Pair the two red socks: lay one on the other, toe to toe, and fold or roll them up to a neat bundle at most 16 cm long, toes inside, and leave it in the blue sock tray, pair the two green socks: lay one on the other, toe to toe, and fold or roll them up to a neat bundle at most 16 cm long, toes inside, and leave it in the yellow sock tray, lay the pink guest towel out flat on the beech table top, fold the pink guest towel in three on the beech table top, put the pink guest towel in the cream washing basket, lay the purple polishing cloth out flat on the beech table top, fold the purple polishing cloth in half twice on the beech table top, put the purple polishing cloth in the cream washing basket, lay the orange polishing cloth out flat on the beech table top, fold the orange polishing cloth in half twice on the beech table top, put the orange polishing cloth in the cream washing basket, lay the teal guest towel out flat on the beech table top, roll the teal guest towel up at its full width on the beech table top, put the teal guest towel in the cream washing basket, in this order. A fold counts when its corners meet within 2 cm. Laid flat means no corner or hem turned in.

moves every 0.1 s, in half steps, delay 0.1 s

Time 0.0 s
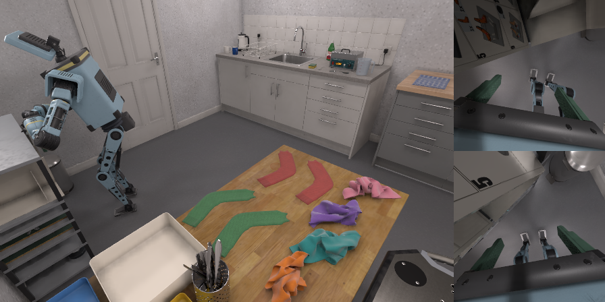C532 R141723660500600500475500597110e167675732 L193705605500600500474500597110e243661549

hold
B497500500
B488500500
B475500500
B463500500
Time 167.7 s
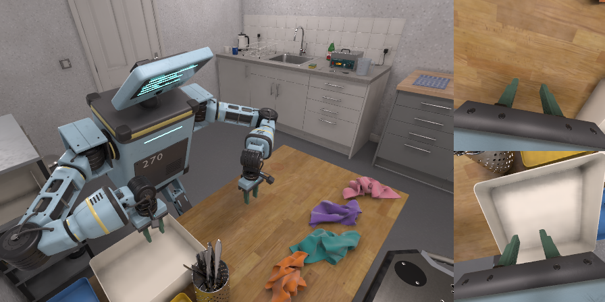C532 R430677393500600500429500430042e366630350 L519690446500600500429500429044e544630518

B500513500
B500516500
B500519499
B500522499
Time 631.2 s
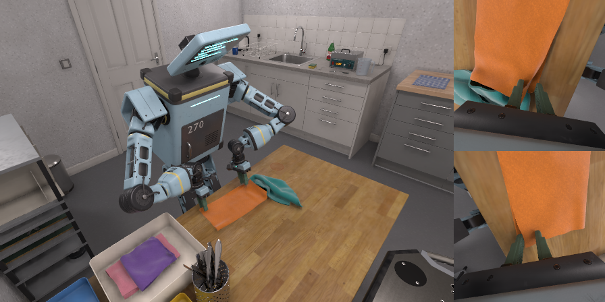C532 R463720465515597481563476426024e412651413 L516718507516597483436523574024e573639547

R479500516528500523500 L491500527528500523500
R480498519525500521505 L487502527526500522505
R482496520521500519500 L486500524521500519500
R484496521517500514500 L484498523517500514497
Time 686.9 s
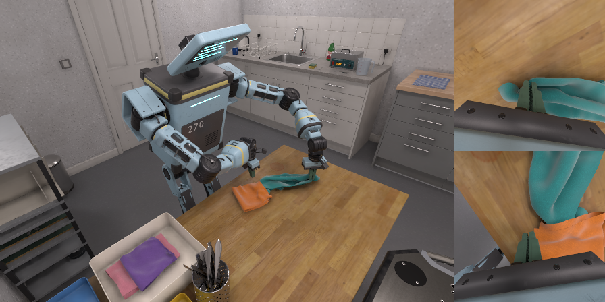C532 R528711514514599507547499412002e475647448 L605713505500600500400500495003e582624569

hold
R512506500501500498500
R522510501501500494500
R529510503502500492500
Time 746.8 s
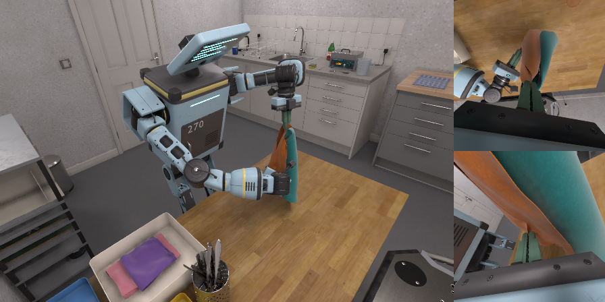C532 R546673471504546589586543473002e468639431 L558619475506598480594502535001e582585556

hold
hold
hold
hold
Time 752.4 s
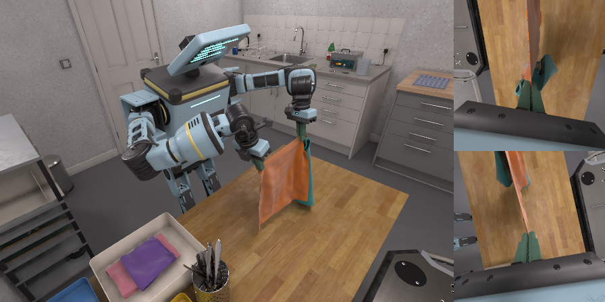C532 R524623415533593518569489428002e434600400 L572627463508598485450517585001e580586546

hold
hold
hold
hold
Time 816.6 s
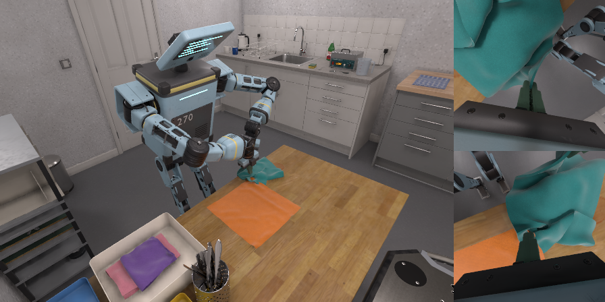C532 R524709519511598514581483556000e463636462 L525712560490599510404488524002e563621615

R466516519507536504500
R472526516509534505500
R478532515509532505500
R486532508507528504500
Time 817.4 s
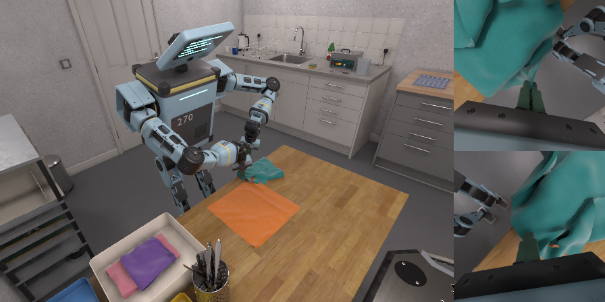C532 R516718524512598517597485517000e457646462 L525712560490599510404488524002e563621615

R500510500
R495504504
R492502509
R489504512
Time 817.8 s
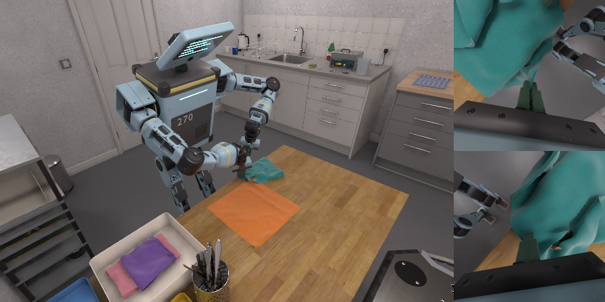C532 R515721524512598517598485516000e456647463 L525712560490599510404488524002e563621615

R485502514
R483502513
R483504513
R487504511e501498498
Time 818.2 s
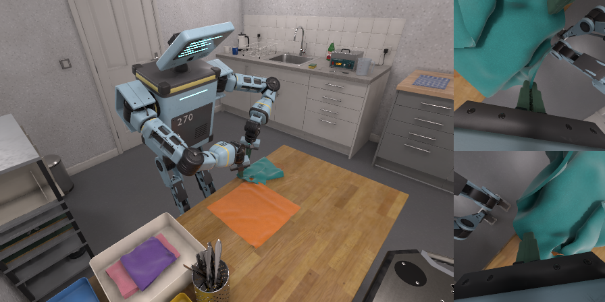C532 R513721527512598517597485516000e456648463 L525712560490599510404488524002e563621615

R491502508
R494502506
R496502502
hold
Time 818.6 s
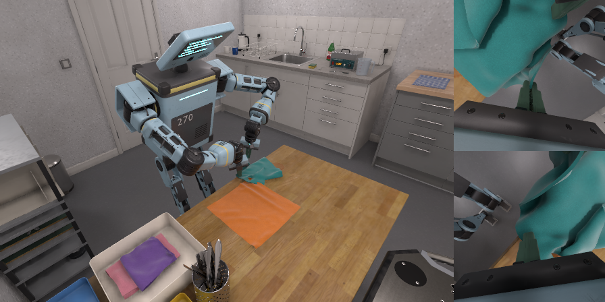C532 R511721529512598517598485516000e456647463 L525712560490599510404488524002e563621615

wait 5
R503502502
R510500503
R516500505503500495500
R519500507506500490500
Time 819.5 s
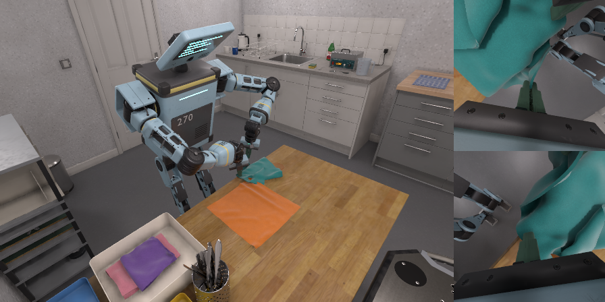C532 R512721529512598517598485516000e457647464 L525712560490599510404488524002e563621615

R518502508
R516502509
hold
hold
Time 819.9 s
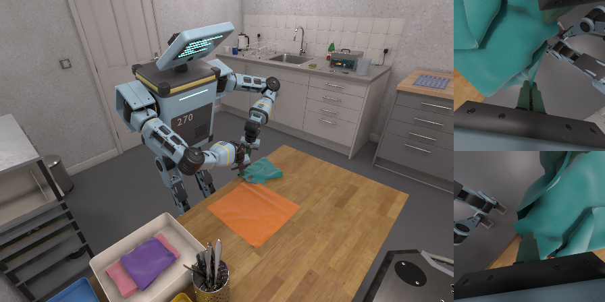C532 R516721530516597520597480516000e457648465 L525712560490599510404488524002e563621615

hold
hold
hold
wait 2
L506496497498506499500
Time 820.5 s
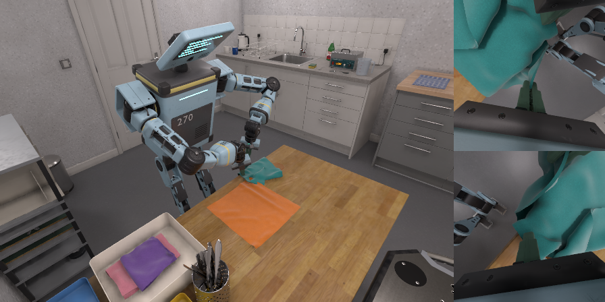C532 R516721531516597520597480516000e457648465 L525712560490599510404488524002e563621615

L514492492497512498500
L521490487498512496500
L527490485498512496500
L531490483495512497500
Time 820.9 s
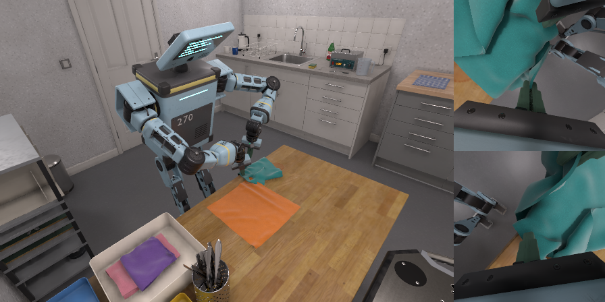C532 R516721531517597520597480516000e457648465 L529710558492599509406489532002e563620615

L533490482495512497500
L535490479497514498500
L537492475498514496500
L538496474496514495500
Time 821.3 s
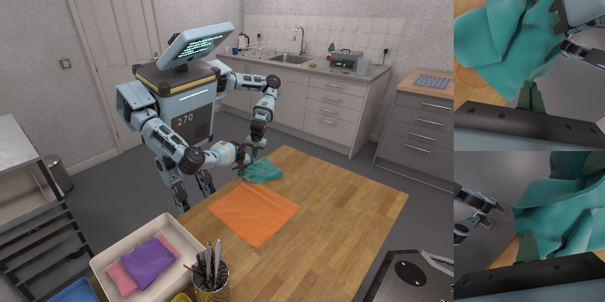C532 R516721531517597520597480516000e457648465 L535708555494600507409492540002e564618615

L538500474495514497500
L537504475497514498500
L536506477497512498500e506494482
L535510476495512497500
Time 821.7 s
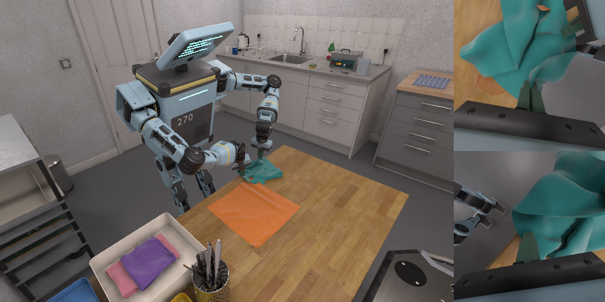C532 R516721531517597520597480516000e457648465 L543708549496600505413494549002e565618612

L534512478495514497500
L530512480497514498500
L526512483497514498500
L521512487496514495500
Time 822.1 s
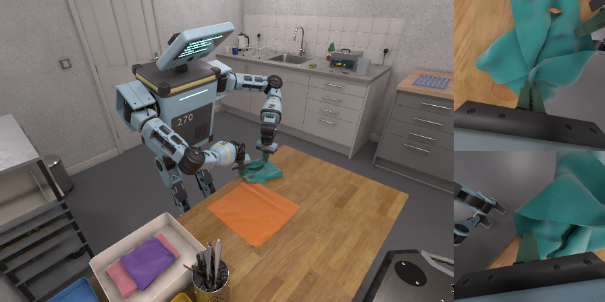C532 R516721531517597520597480516000e457648465 L550710545498600502418497557002e566617609

L516510488496512495500
L508506493498508499500
hold
hold
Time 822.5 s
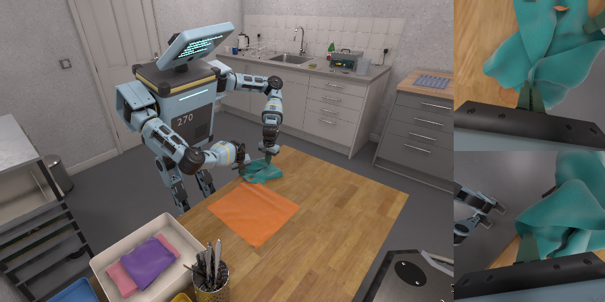C532 R516721531517597520597480516000e457648465 L554712542500600500423500564002e566618607

hold
hold
hold
hold
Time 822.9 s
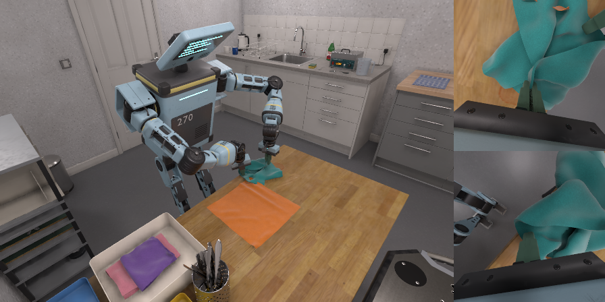C532 R516721531517597520597480516000e457648465 L554712542500600500423500564002e566618607

hold
hold
hold
L508508498
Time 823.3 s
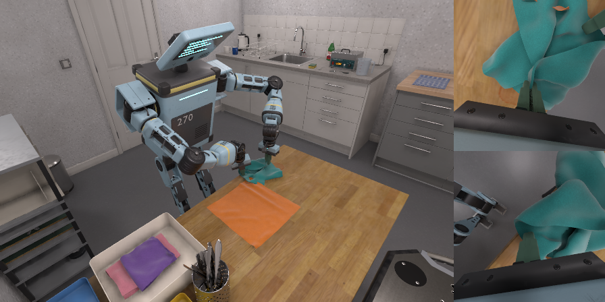C532 R516721531517597520597480516000e457648465 L554712542500600500423500564002e566618607

L515516497
L515520497
L508516498500500500514
L504510500500500500511
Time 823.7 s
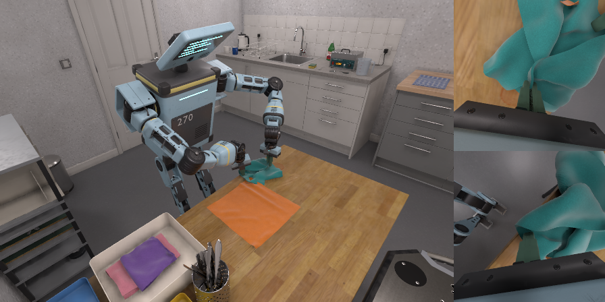C532 R516721531516597520597480516000e457648465 L556716542500600500423499564002e566619606

hold
hold
hold
hold
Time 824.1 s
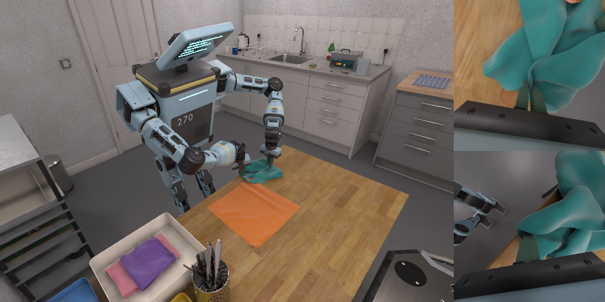C532 R516721531517597520597480516000e457648465 L556716542499600500423499564013e566620606

L500500500500500500516
L500498500
R500500500 L500496500500500500515
R500494500 L501488498
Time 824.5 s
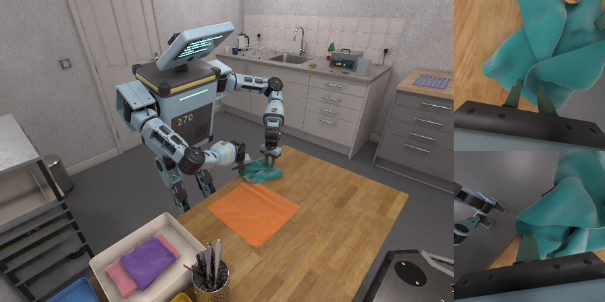C532 R516721531517597520597480516000e457648465 L556716542499600500423499564035e566620606

R498486499500502500514 L499478497
R496472491499510502507 L501468494500502500500
R493464480500518504507 L504466486500504500500
R490460466499522506500 L503466474500504500500
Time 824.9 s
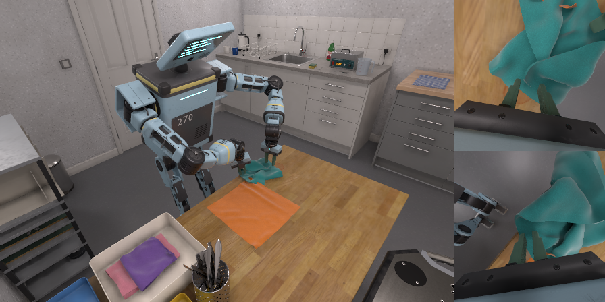C532 R515716529517597519598481511007e457647464 L557711541500600500423500564035e566618607

R486464457499522506507 L501468462500504500504
R484464444499522506500 L504470449500504500500e509486457
R483466433497522505503 L505474440500504500505
R485470426497522505500 L503482430500504500500
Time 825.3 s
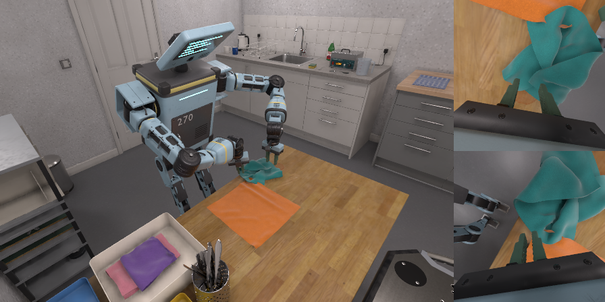C532 R512708519515598515599485495015e454644456 L557704532500600500425500567040e567615602

R485476422498522508504 L501490427502504501500
R484480417498522508500 L501494422500504500500
R482484411499522506504 L504496421500504500500
R484488403499522506500e460476454 L502500425500504500506
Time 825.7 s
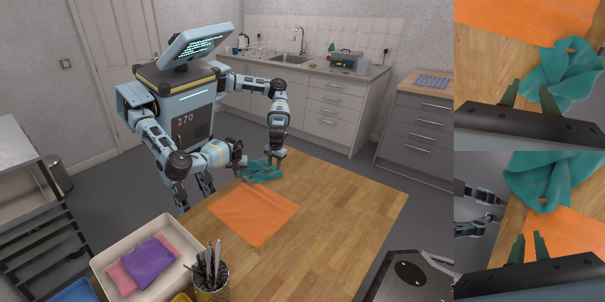C532 R509704504513598511598489481019e447640445 L558702518499600500427499569040e568616587

R486490400499522506504 L503504428500504500504
R490492402497522505500 L502506432500504500500
R489496403496522507504 L500510436500504500500
R489500403498522508500 L500510440498504499500
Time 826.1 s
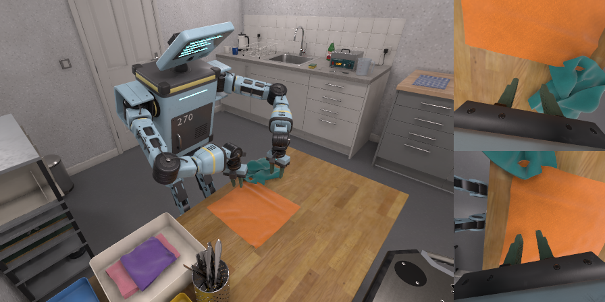C532 R506701481510599507593493463031e438635436 L558703501499600501430498571044e566618573

R488504405499522506504 L500510444498504499500
R489506411497522505500 L499508453500504500500
R492506414497522505504 L499508462500504500505
R496506419497524505500 L500504479
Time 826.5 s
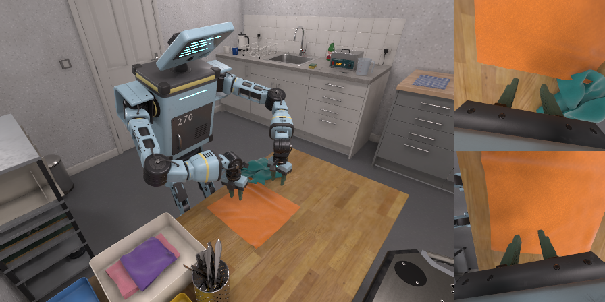C532 R504702461507600504586497448039e431633431 L558705489499600501432498573044e562621561

R498508423496524507504
R499508430496522507500
R499508437499522506504e502490497 L500500500500502500505
R500506444499522506500 L500500500500502500505
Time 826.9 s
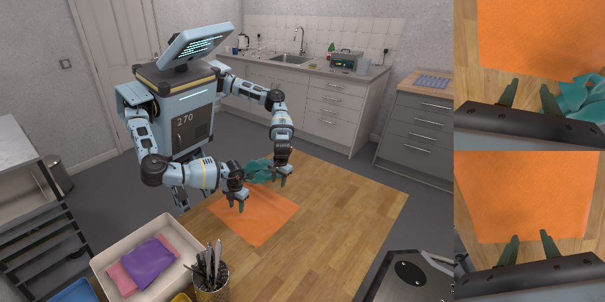C532 R503703447503600502577499436043e428632430 L558705488499600501432499574044e560622559

R499506453497520505500 L500500500500500500497
R499504474498512503500
hold
hold
